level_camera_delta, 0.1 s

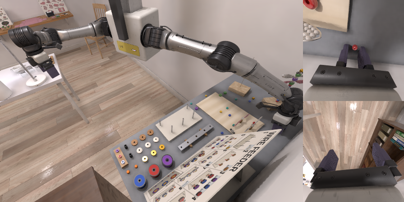R -557 363 601, 0 100 0, 79 0 -61, 94. L 553 633 368, 11 98 -17, 84 0 55, 28. Base. Camera 1450, -7 72 69, 100 10 0

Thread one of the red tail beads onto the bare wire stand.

R500500500 L500500500500500500481 B500500500
